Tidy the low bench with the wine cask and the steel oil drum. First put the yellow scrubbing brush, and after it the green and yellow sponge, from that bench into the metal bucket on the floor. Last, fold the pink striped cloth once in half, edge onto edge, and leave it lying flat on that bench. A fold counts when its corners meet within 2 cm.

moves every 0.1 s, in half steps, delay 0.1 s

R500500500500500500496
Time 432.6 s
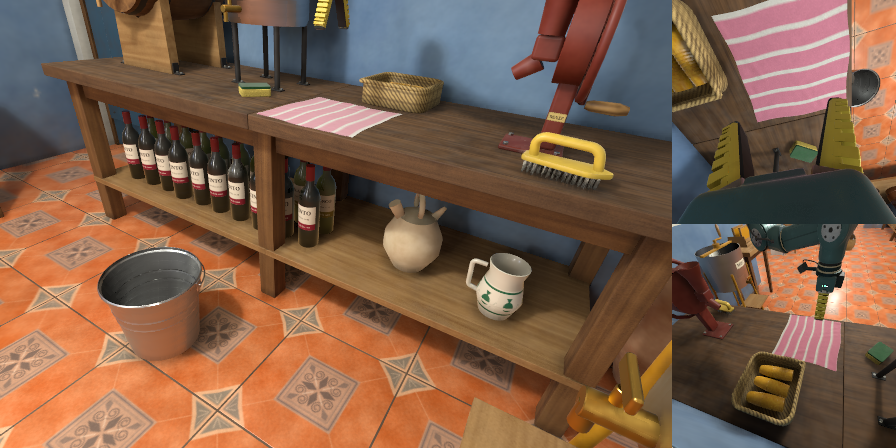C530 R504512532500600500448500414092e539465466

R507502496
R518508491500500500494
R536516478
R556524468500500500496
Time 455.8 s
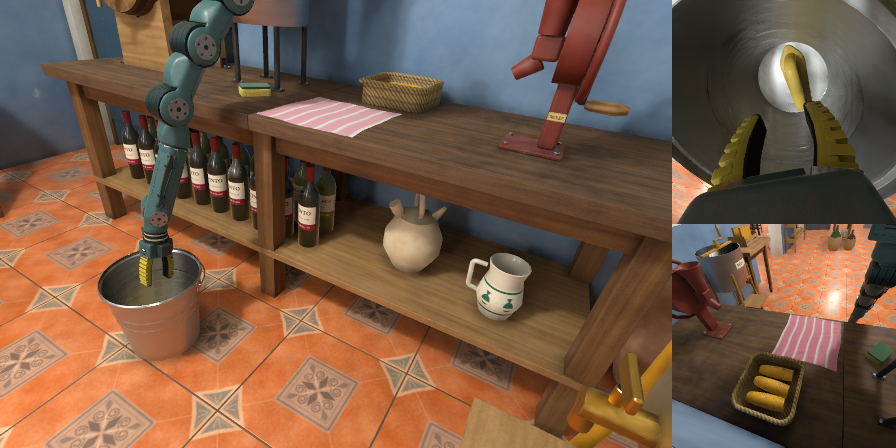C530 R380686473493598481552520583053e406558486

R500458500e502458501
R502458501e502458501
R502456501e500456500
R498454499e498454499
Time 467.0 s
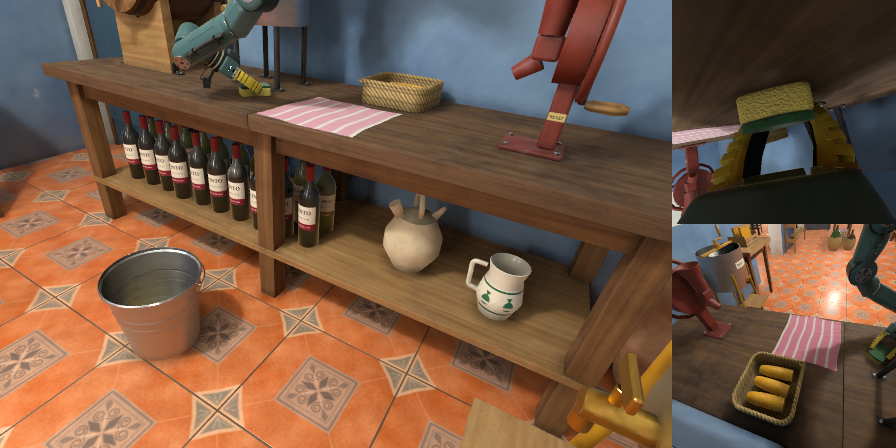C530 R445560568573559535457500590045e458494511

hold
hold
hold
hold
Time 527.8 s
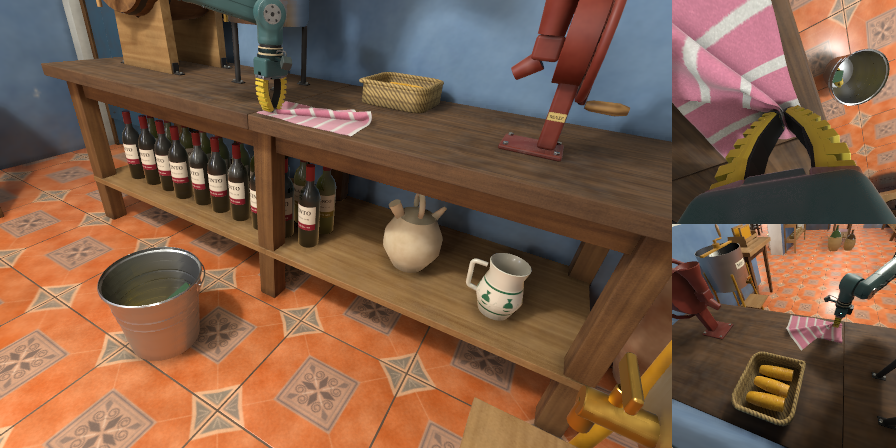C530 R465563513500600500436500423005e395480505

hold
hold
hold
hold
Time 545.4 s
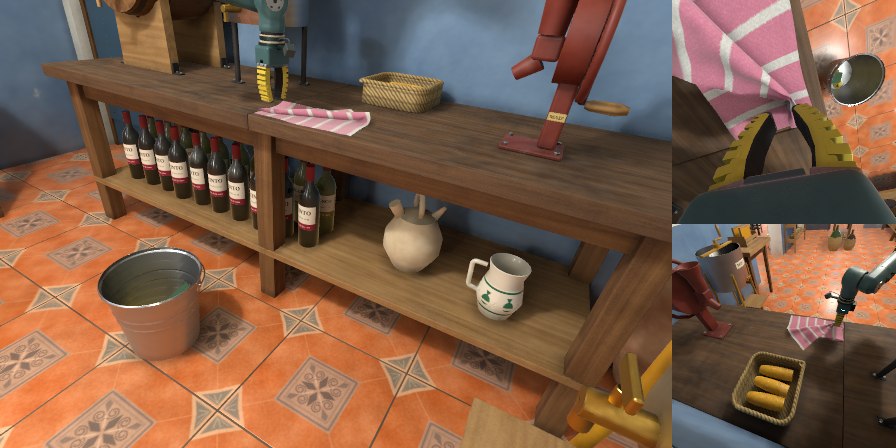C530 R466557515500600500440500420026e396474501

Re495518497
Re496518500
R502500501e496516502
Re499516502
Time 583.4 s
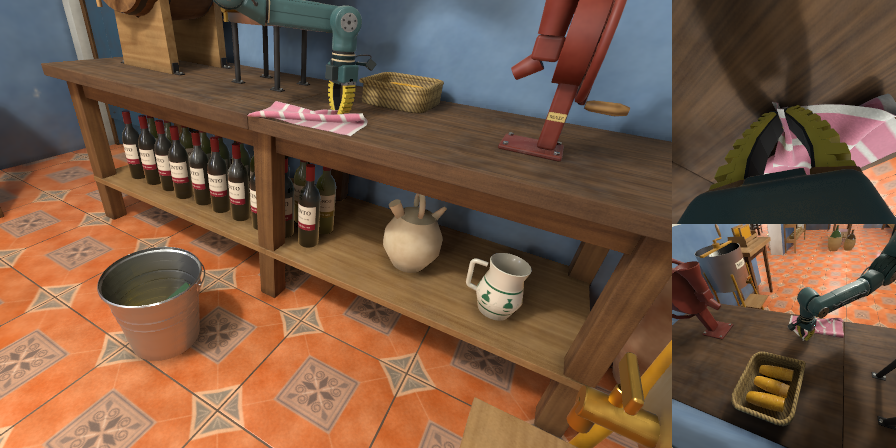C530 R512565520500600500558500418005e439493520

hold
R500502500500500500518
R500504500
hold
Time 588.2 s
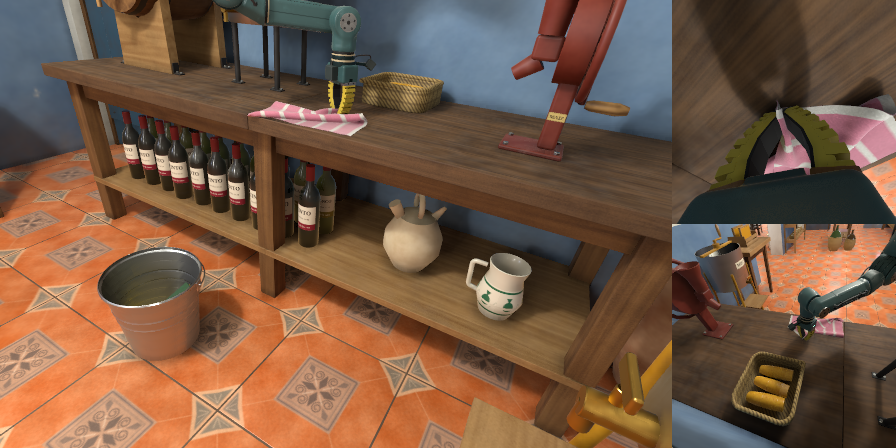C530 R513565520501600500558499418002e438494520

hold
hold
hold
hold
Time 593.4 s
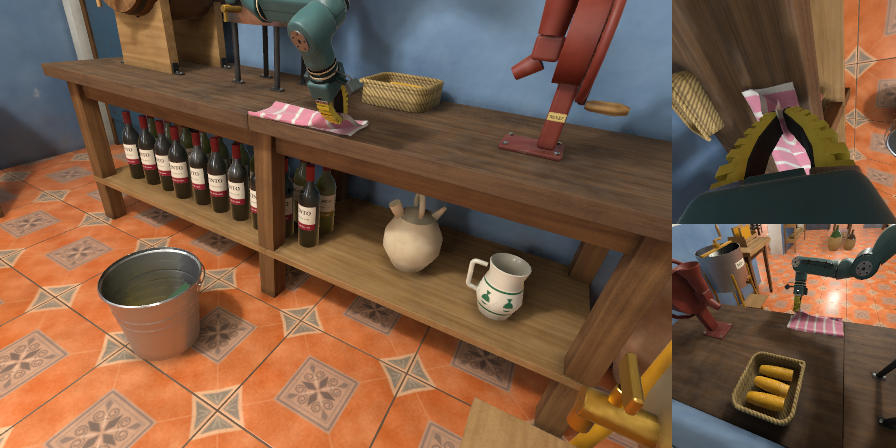C530 R510556476529581550459558430002e450491507

hold
hold
R501502498501500498500
R501506494504500498500
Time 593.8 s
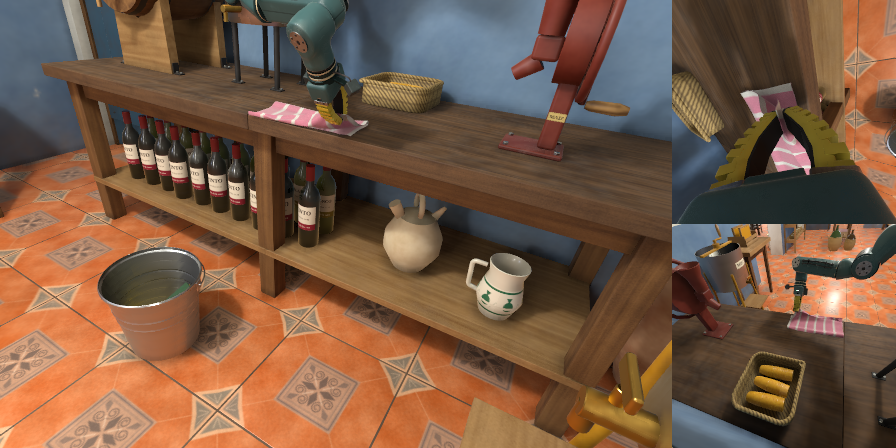C530 R510556476530581550459558430002e450491507

R501510491507500497500
R502514489507502497500
R501516491505502496500
R503514492505500496500
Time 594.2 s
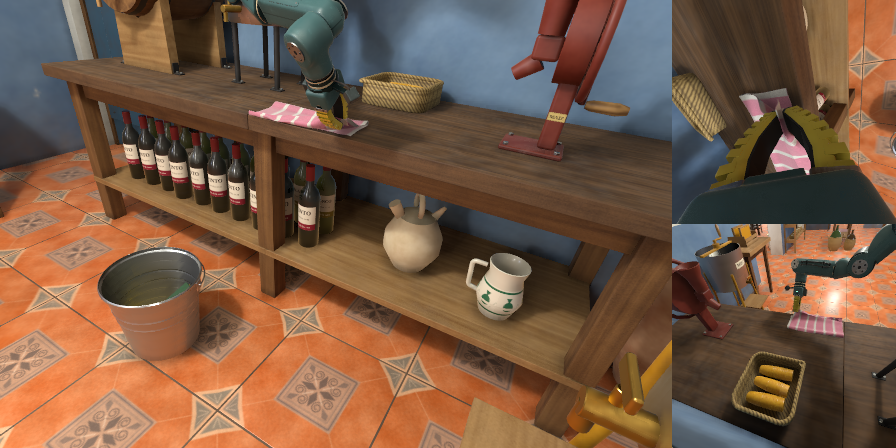C530 R511559474532578554460562433002e452491504

R500512496
R502508497
hold
hold
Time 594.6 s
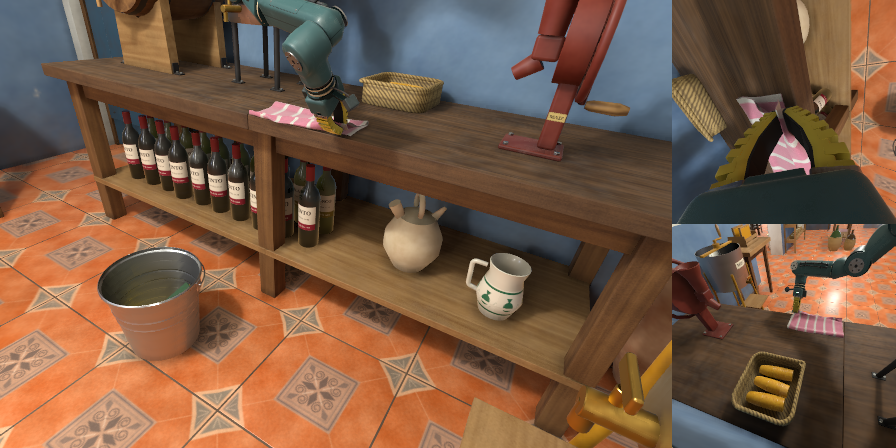C530 R511561473533577555461564434002e454490502

hold
hold
hold
hold
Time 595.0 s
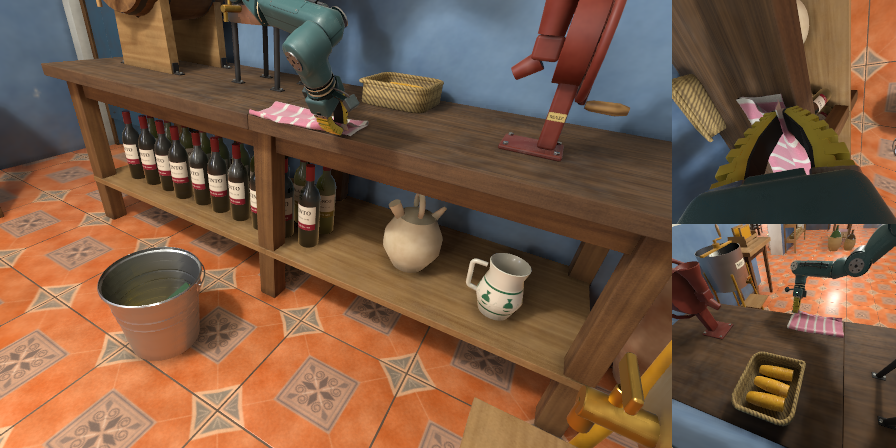C530 R511561473533577555461564434002e454490502

hold
R501498503500500500511
R503494507500500500523
R503494507
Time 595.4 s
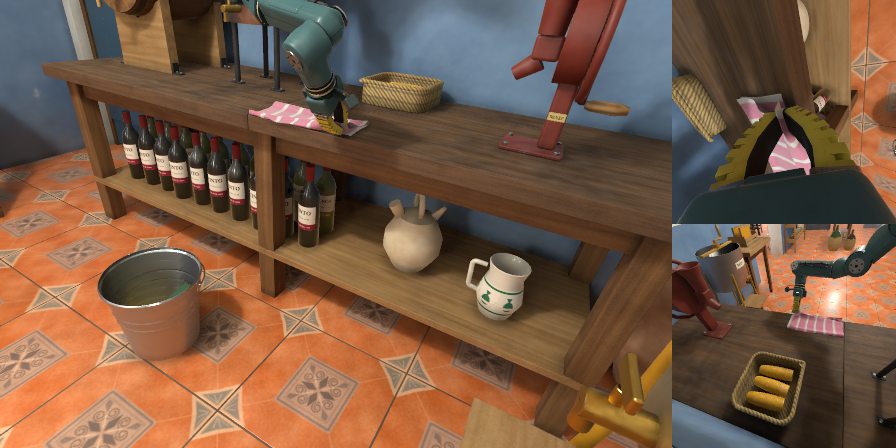C530 R511561473533577555461564434003e454490502

R502496504500500500515
R502496501
hold
R500496500
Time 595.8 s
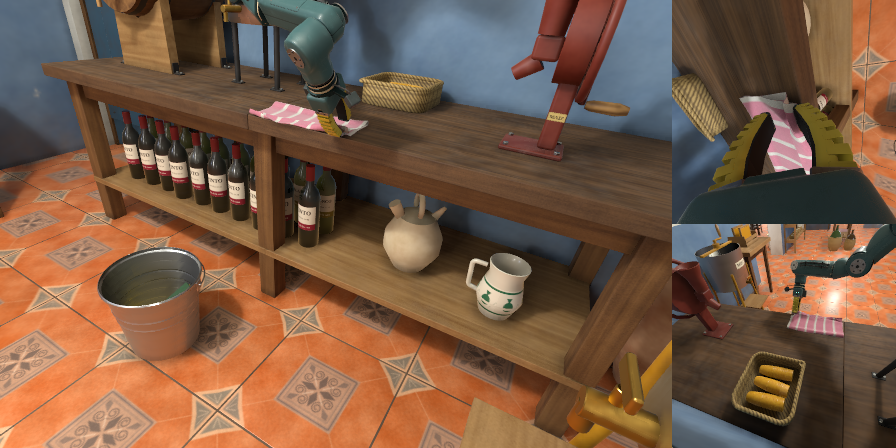C530 R512560474533577555461564434029e453490503

R496494495501500498505
R493488489
R492482483499500502500
R493474481495500504500
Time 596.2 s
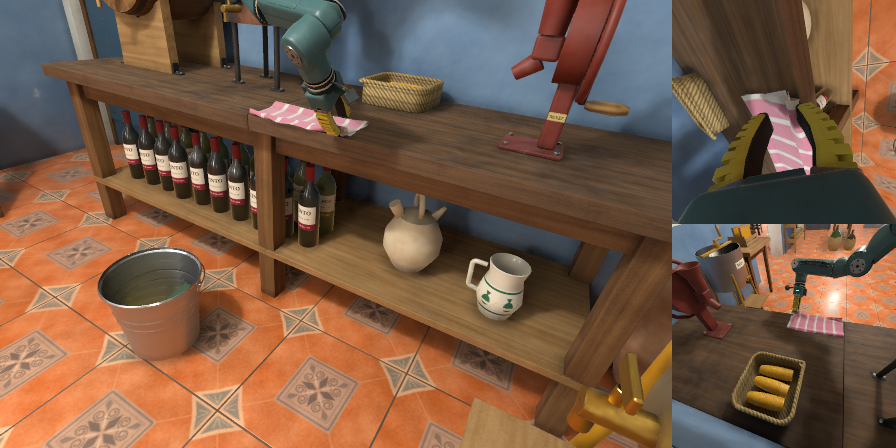C530 R510558472534576555461564434035e453490502

R493466481492500505510
R500460481485500509500
R508454484479500515516
R519454488472498518500
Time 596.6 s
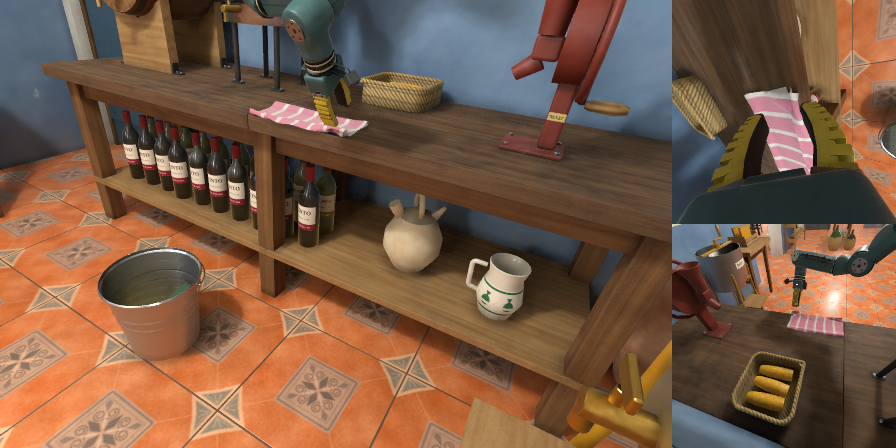C530 R510550468529583548457556429049e452490503

R524458492467498519500e511502516
R528466494467500519500e515502514
R525476494471500517500e518498509
R520482494478500512500e516494505
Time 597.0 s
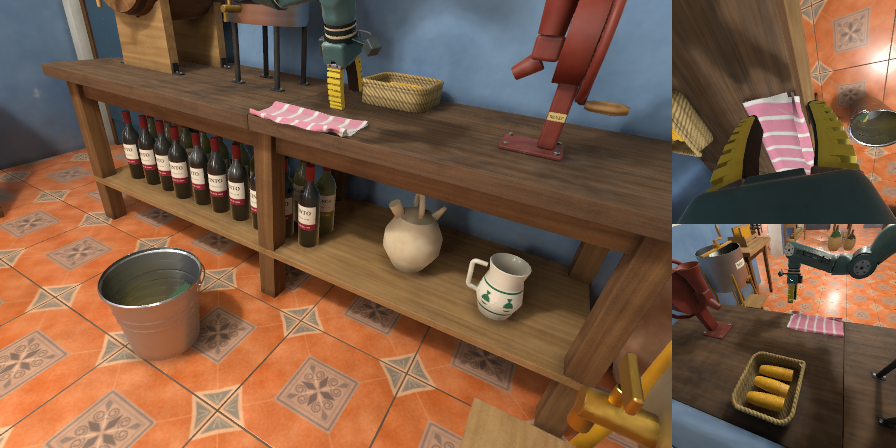C530 R515541467516595527451531418061e454490507

R513490499486500508500e512496503
R506496501e506500501
hold
hold
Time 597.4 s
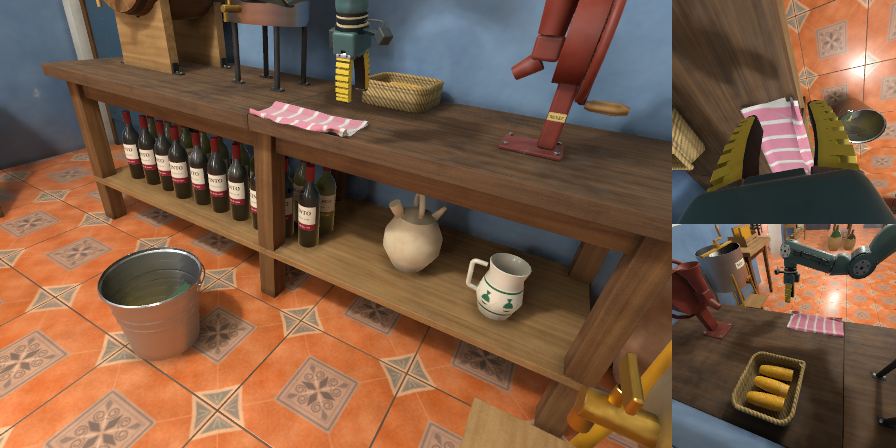C530 R517539466511598518450521416061e457489508

hold
R497494498499500502510
R495486497498500503520
R493476493496500502500
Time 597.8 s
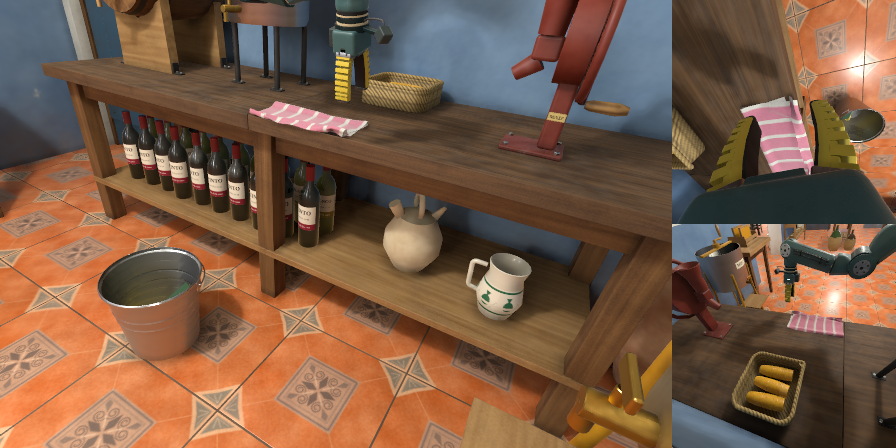C530 R517538466510598518450520416070e457489508

R489466491493498503516
R486456489492498505500
R487450487494500506500
R487452487494500506500
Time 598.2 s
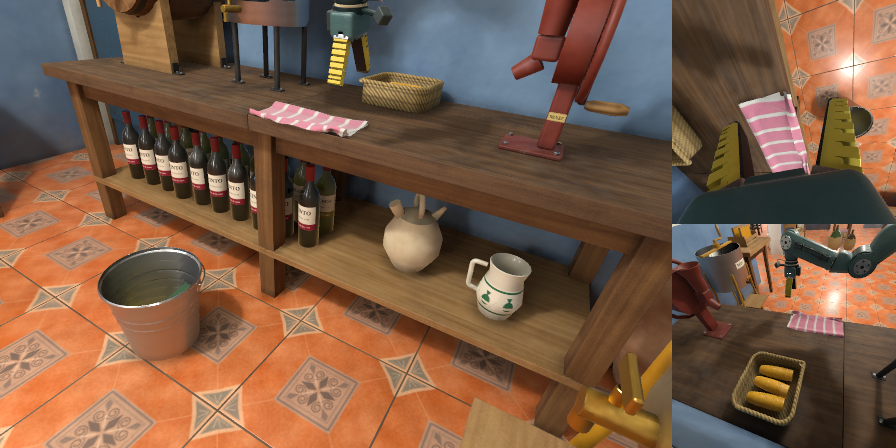C530 R515532464508599514450516415092e457488508

R487460490495500504500
R490474494496500502500
R494482494496500502500e502490497
Re503490499
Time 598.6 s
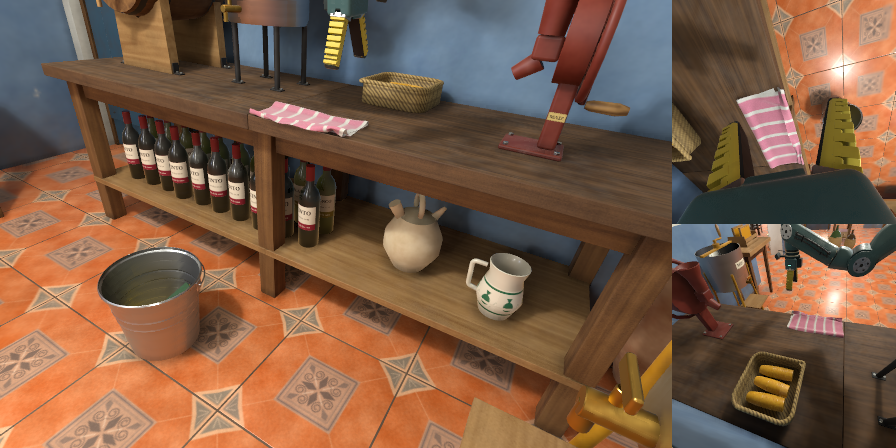C530 R512523462506599509450511414092e457487507

hold
hold
R500498500
hold
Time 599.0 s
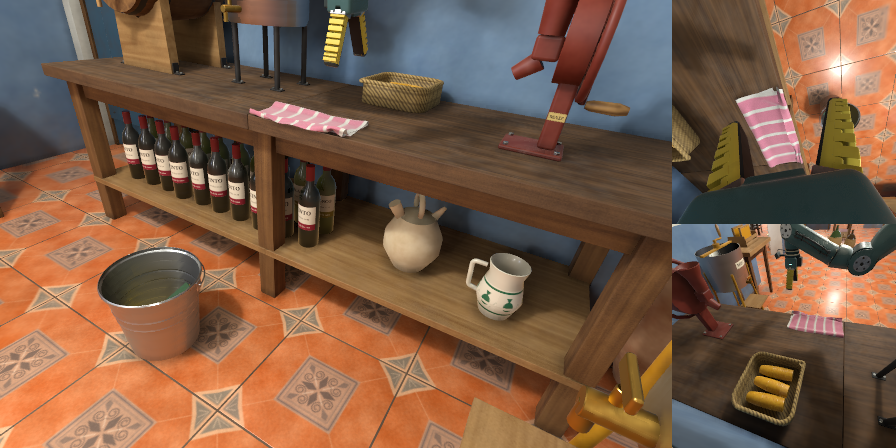C530 R512522462505599509450510414092e458486507

hold
hold
hold
hold
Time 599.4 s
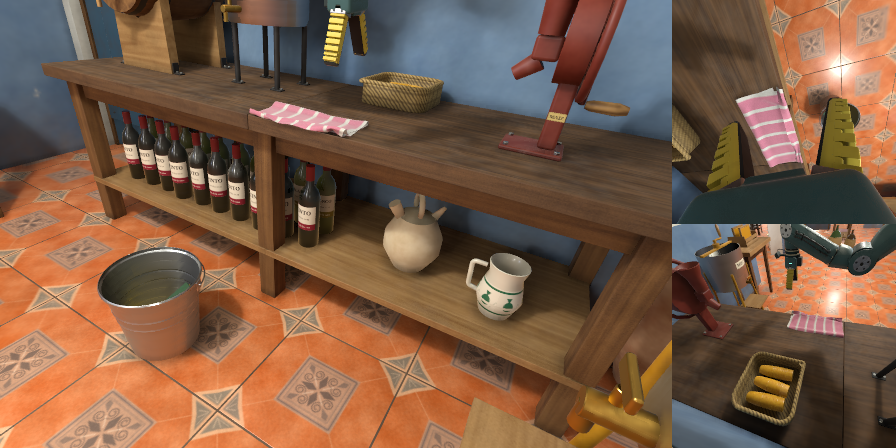C530 R512522462505599509450510414092e458486507

hold
hold
hold
hold
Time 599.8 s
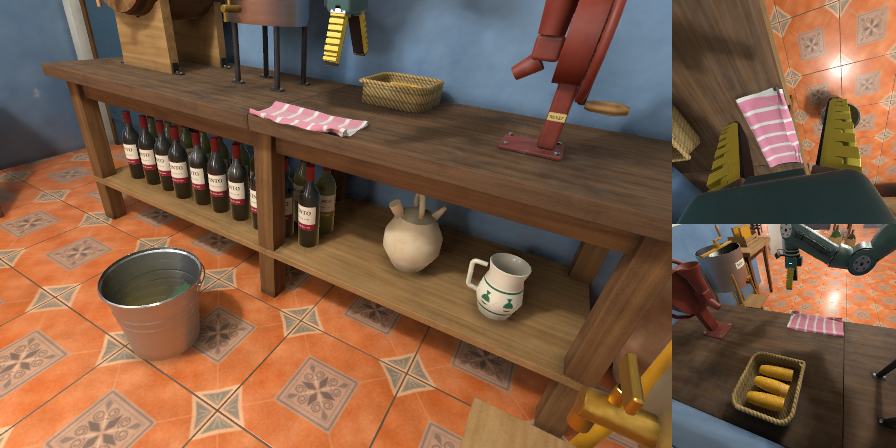C530 R512522462505599509450510414092e458486507

hold
hold
hold
hold
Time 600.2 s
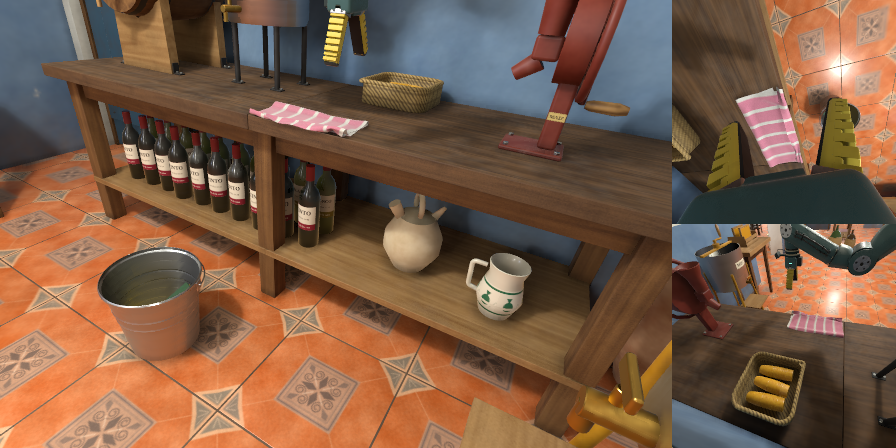C530 R512522462505599509450510414092e458486507

done
